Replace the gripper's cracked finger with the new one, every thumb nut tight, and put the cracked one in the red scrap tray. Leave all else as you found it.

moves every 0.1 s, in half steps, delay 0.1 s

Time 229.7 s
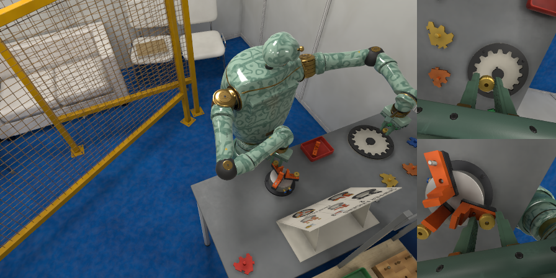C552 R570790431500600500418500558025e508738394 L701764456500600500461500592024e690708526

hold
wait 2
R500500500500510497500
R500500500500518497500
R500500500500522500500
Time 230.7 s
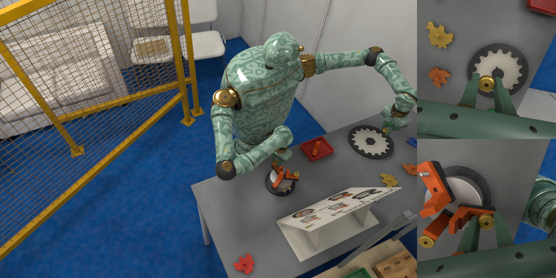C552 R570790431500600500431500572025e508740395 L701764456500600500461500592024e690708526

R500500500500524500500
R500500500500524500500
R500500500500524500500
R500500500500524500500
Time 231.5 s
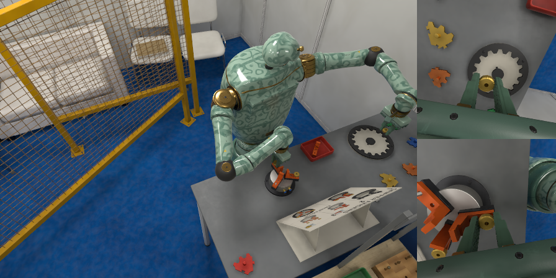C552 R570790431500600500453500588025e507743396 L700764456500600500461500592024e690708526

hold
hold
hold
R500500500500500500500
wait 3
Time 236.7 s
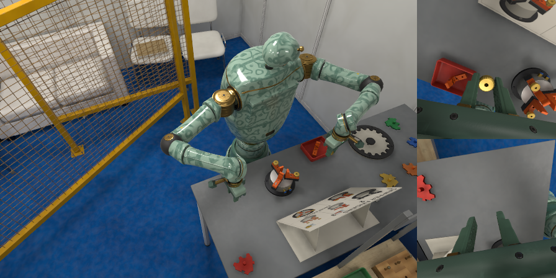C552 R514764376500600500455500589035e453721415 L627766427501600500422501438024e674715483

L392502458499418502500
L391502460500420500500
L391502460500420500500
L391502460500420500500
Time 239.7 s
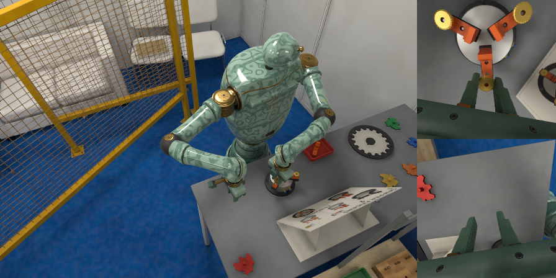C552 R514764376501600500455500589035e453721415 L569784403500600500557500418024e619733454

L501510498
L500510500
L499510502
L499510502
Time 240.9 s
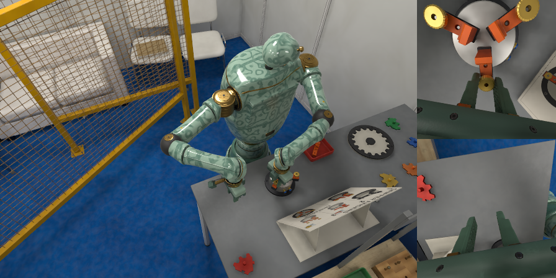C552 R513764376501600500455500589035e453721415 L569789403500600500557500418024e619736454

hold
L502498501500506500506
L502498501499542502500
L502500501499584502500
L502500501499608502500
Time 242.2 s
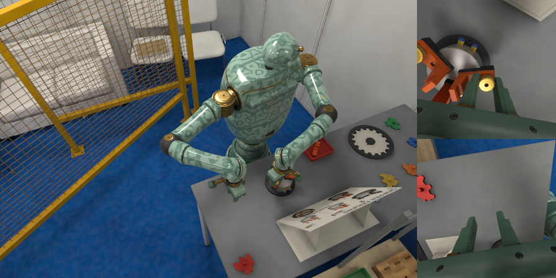C552 R513764376501600500455500589035e453721415 L569789403500600500412500453025e620727453

L502500504499612502500
L502500504499612502500
L502502504497610500500
L503502502498612499500
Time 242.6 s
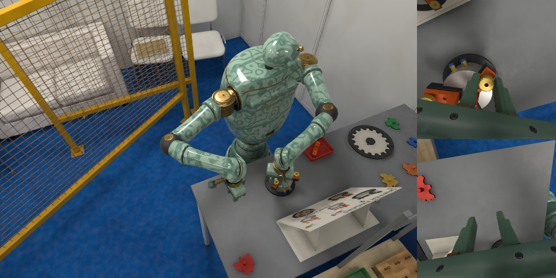C552 R513764376501600500455500589035e453721415 L569789403499600500405499530025e619724453

L503502502500612500500
L503502502500612500500e500496500
L503502502500612500500
L503502502499612502500
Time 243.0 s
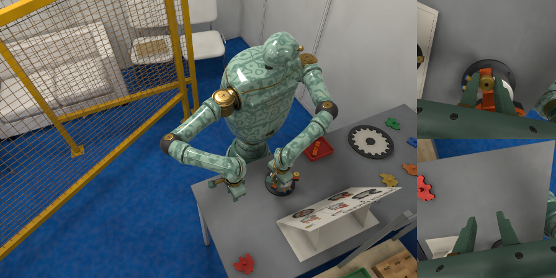C552 R513764376501600500455500589035e453721415 L569789403500600500454500589025e619722453

L502502504497610500500
L503502502497610500500
L502502504500610500500
L502502504498612499500
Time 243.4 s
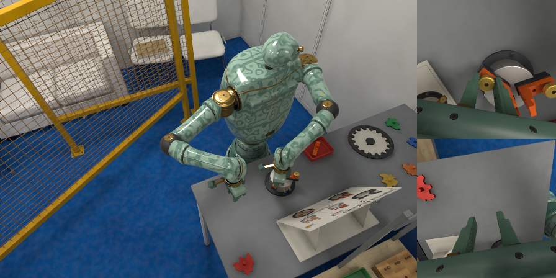C552 R513764376501600500455500589035e453721415 L569789403499600500531501595025e619720453

L502502504498612499500
L502502504500612500500
L502502504500604500500
L502502504500568500500
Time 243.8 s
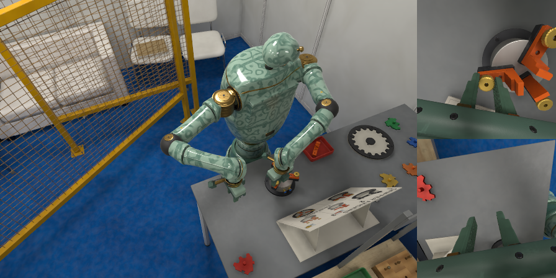C552 R513764376501600500455500589035e453721415 L569789403499600500590500544024e618718453

L502502504500528500500
hold
hold
L502498501
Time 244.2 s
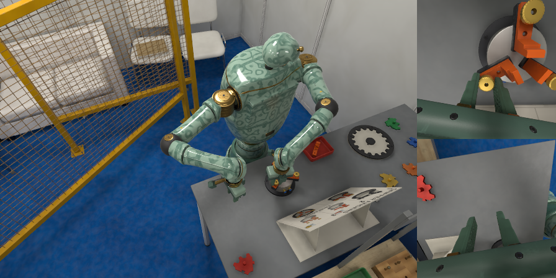C552 R513764376501600500455500589035e453721415 L569789403500600500599500515024e617717453

hold
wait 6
L502498501500500500510
hold
hold
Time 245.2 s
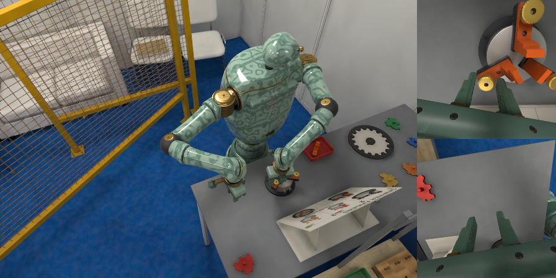C552 R513764376501600500455500589035e453721415 L569789403500600500599500515034e617717453

L499500502500472500500
L500502503500428500500
L500502503501400498500
L500500503501392498500
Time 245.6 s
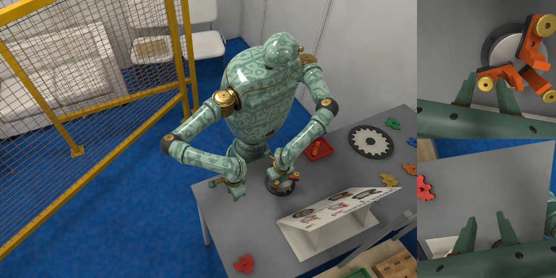C552 R513764376501600500455500589035e453721415 L569789403500600500589500546034e618717453

L499500502501388498500
L500500500500388500500
L500498500500390500500
L502498501501390498500
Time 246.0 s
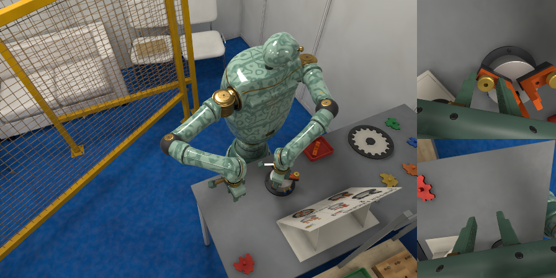C552 R513764376501600500455500589035e453721415 L569789403500600500529500596034e618718453

L499498502501390498500
L499498502500390500500e506516499
L500498500500390500500
L502500501502390501500
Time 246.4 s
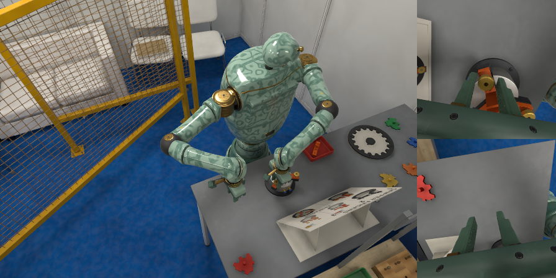C552 R513764376501600500455500589035e453721415 L569789403500600500452500588034e618720453

L500498500501388498500
L499498502501390498500
L499498502501390498500
L500500500501388498500
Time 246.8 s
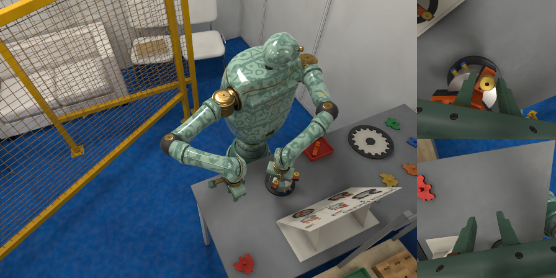C552 R513764376501600500455500589035e453721415 L569789403500600500404500528034e619722453

L500498500501390498500
L499498502500390500500
L500498500500390500500
L502498501503388500500e502520501
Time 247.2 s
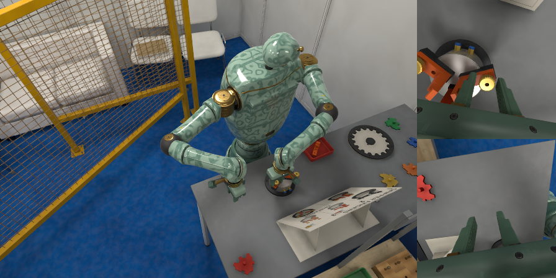C552 R513764376501600500455500589035e453721415 L569789403500600500413500451034e619725453

L502500501503390500500
L500500500501390498500
L499498502501390498500
L499498502501390498500
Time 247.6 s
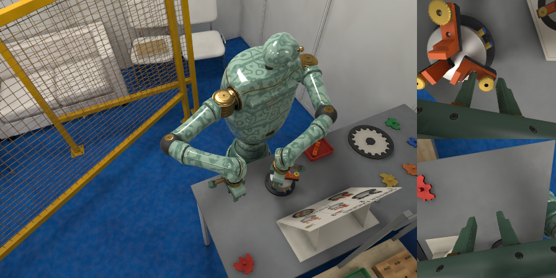C552 R514764376501600500455500589035e453721415 L569789403500600500474500403034e620728453

L502498501501388498500
L500500500502390501500
L500498500502416501500
L502500501500460500500
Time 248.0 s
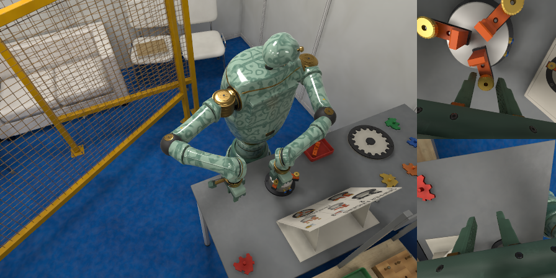C552 R513764376501600500455500589035e453721415 L569789403499600500550501413034e620731453

L499498502500490500500
L499500502500500500486
hold
hold
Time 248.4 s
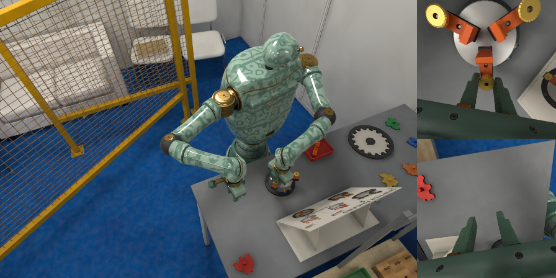C552 R513764376501600500455500589035e453721415 L569789403499600500558501419025e620732453

L502500501498528499500
L502500501498570499500
L502500501498600499500
L502500501497610500500
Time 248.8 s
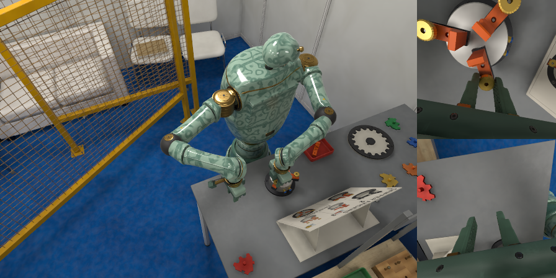C552 R513764376501600500455500589035e453721415 L569789403500600500530500405024e620731453

L502500501497612500500e501490498
L502500501497612500500
L502500501497612500500
L502500501497610500500
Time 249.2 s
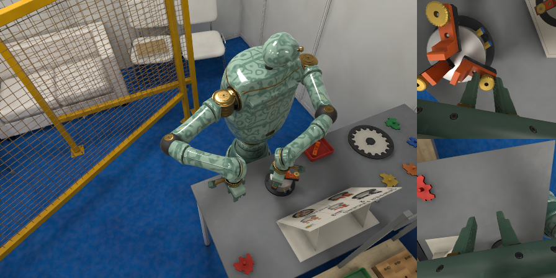C552 R513764376501600500455500589035e453721415 L569789403500600500452500412025e620728453

L502500501497610500500
L502500501497610500500
L500500503497610500500
L500500503499610502500
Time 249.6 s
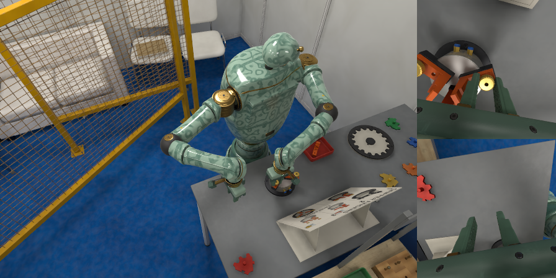C552 R513764376501600500455500589035e453721415 L569789403500600500404500472025e619724453

L500500503499612502500
L500500503499612502500
L500500503497612500500
L503502502499610502500e500496500
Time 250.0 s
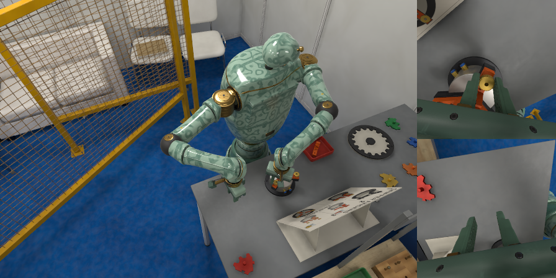C552 R513764376501600500455500589035e453721415 L569789403500600500413499549024e619721453

L503502502499610502500
L503502502500610500500
L503502502498610499500
L503502502497610500500
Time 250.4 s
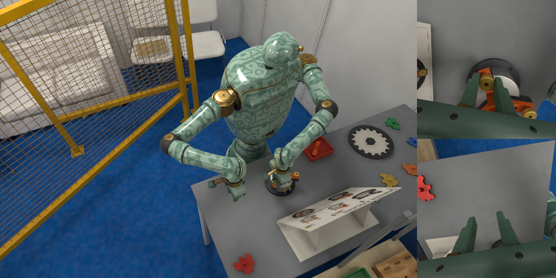C552 R513764376501600500455500589035e453721415 L569789403500600500474499597024e618720453

L503502502499610502500
L503502502500610500500
L502502501498612499500
L502502501497610500500
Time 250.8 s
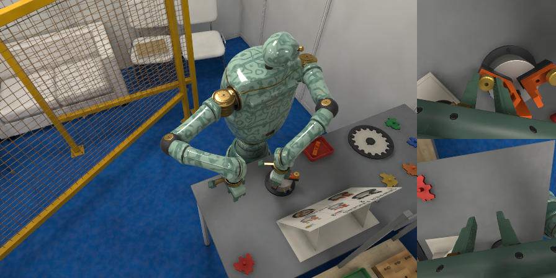C552 R513764376501600500455500589035e453721415 L569789403499600500551500586024e618718453

L502502501499610502500e504504501
L502502501499610502500
L502502501499584502500
L502502501500542500500
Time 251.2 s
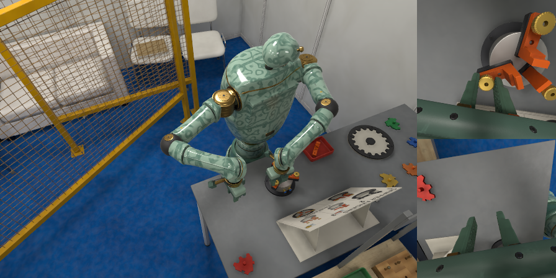C552 R513764376501600500455501589035e453721414 L569789403499600500597500526025e617717453

hold
hold
L500500500500500500500
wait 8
L500500500500500500510
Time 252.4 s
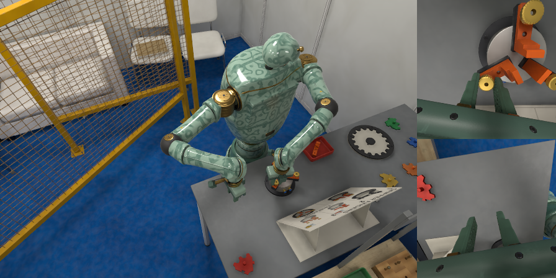C552 R514764376501600500455500589035e453721415 L569789403499600501599500516024e617717453

hold
hold
hold
L500498503500486500500
L500500503500446500500
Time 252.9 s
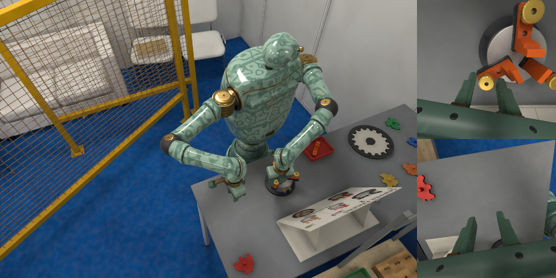C552 R513764376501600500455500589035e453721415 L569789403500600501599500516034e617717453

L502500501501408498500
L502500501501392498500
L499498502501390498500
L499500502500390500500
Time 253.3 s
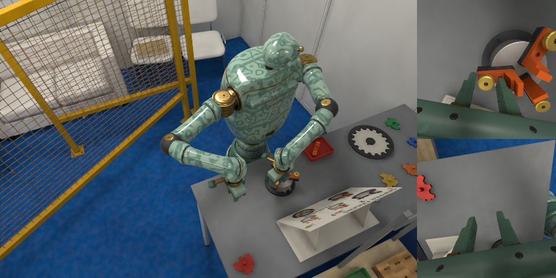C552 R514764376501600500455500589035e453721415 L569789403500600501576500565034e617718453

L500500500500390500500
L502500501501390498500
L502498501501390498500
L499498502501388498500e504514501
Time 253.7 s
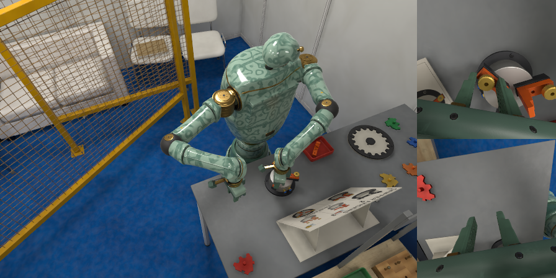C552 R514764376501600500455500589035e453721415 L569789403500600500508500600034e618719453

L499498502500388500500
L500500500500390500500
L502498501501390498500
L500498500503390500500
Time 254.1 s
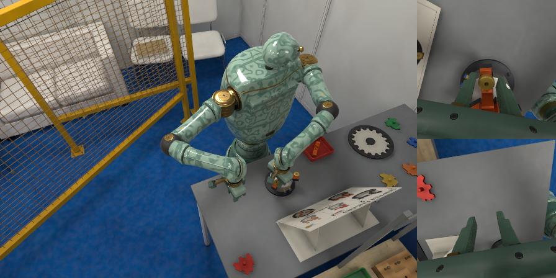C552 R514764376501600500455500589035e453721414 L569789403499600500434500575034e619721453

L499498502501390498500
L500500500501390498500
L499500502501390498500
L500500500500390500500
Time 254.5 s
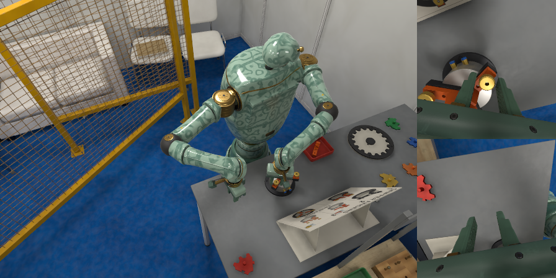C552 R514764376501600500455500589035e453721415 L569789403500600500400500505034e619723453

L500498503500390500500
L502498501501390498500e503520502
L500498500503388500500
L499500502503390500500
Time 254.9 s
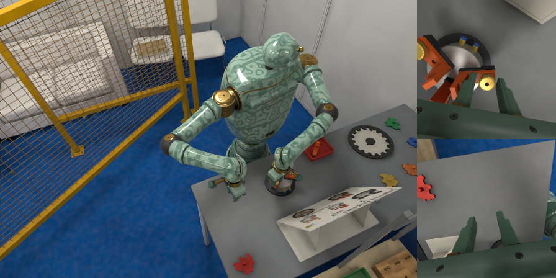C552 R514764376501600500455500589035e453721415 L569789403500600500426500433034e620726453

L500500500501390498500
L500500500501390498500
L500498500501388498500
L499498502503388500500
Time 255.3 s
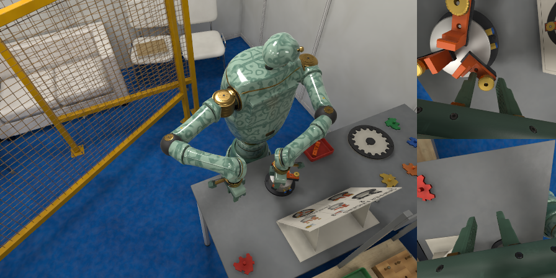C552 R514764376501600500455500589035e453721415 L569789403500600500496500400034e619729453

L500500503502402501500
L502500501500442500500
hold
L499498502500498500500
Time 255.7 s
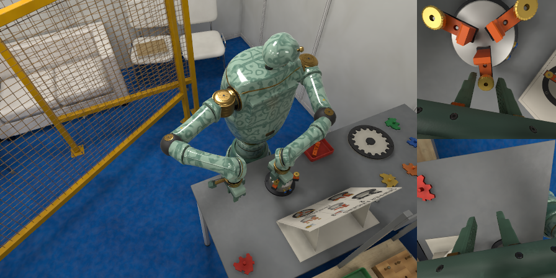C552 R514764376501600500455500589035e453721415 L569789403499600500557501418034e620732453

L499498502500500500486
hold
hold
hold
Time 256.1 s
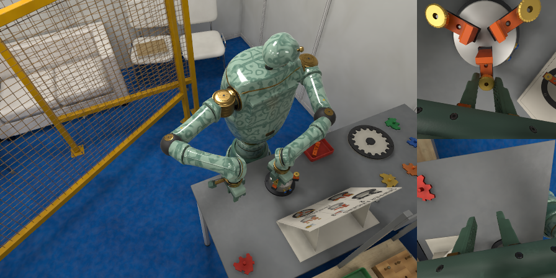C552 R513764376501600500455500589035e453721415 L569789403499600500558501419025e620732453

L500500500500514500500
L500500500498554499500
L500500500497590500500
L500500500497606500500
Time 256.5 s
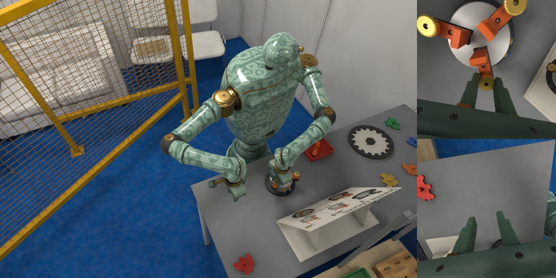C552 R514764376501600500455500589035e453721415 L569789403500600500536500407025e619731453

L500500500497610500500
L500500500497610500500
L500500500497610500500e500492500
L500500500497610500500
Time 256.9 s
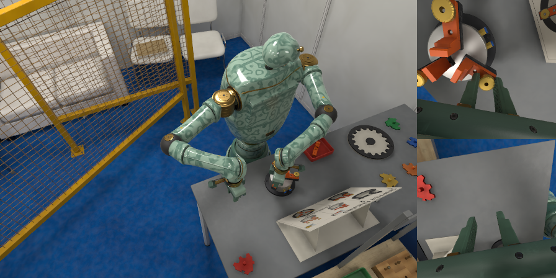C552 R513764376501600500455500589035e453721414 L569789403500600501460500408025e619727453

L500500500497612500500
L500500503499612502500
L500500503499612502500
L500500503499610502500
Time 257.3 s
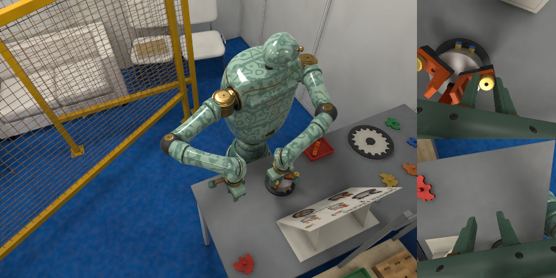C552 R513764376501600500455500589035e453721415 L569789403500600501406500465025e619725453

L500500503498610503500
L500500503499612502500
L500500503499610502500
L500500503499610502500
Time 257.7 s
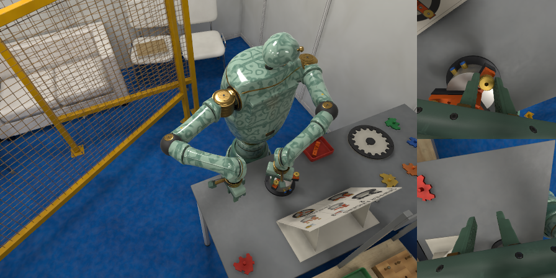C552 R513764376501600500455500589035e453721415 L569789403500600500410500543025e619722453

L500502503499610502500
L500502503499610502500
L502502501499610502500e500498500
L502502501497612500500
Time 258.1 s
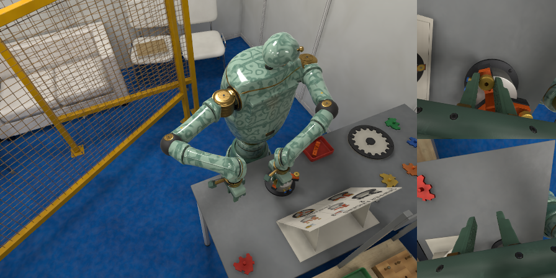C552 R513764376501600500455500589035e453721415 L569789403499600500466500594025e618719453

L502502501497612500500
L502502501497610500500
L502502501500610500500
L502502501500610500500
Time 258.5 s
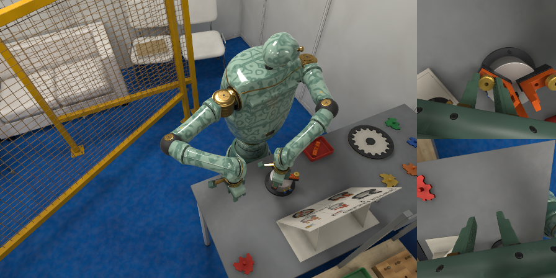C552 R513764376501600500455500589035e453721415 L569789403499600500544500590025e618718453

L502502501499610502500
L502502501499610502500
L502502501497598500500
L502502501497558500500
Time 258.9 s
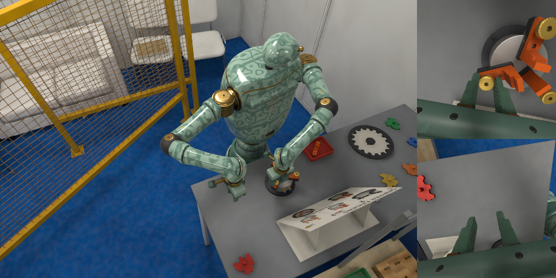C552 R513764376501600500455500589035e453721415 L569789403500600501595500532025e617717453

hold
hold
L500500500500500500500
hold
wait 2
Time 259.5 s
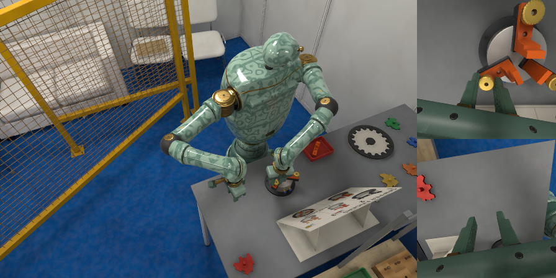C552 R513764376501600500455500589035e453721415 L569789403500600500599500516024e617716453

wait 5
L500500500500500500510
hold
hold
hold
L500498503500484500500
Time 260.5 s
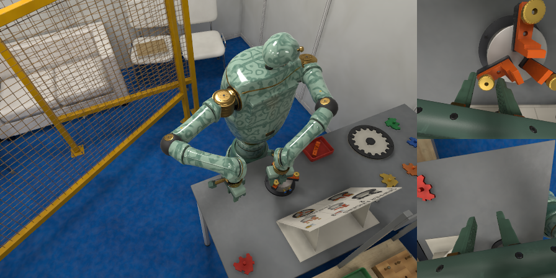C552 R514764376501600500455500589035e453721415 L569789403500600500599500516034e617716453

L500500503500442500500
L502500501502406501500
L499500502503392500500
L500500500501390498500
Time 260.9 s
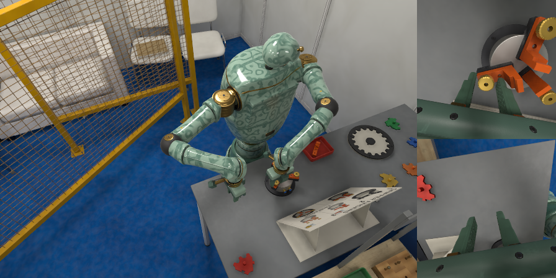C552 R513764376501600500455500589035e453721415 L569789403500600500587500550034e617716453

L499500502501390498500
L502498501500390500500
L502498501500390500500
L500498500501388498500
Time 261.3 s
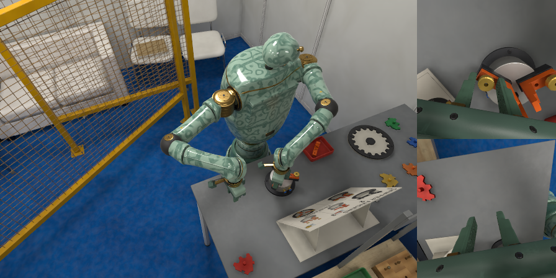C552 R513764376501600500455500589035e453721415 L569789403500600500525500597034e617717453

L499500502501390498500
L499500502501390498500
L502500501500388500500e506512499
L500498500500388500500
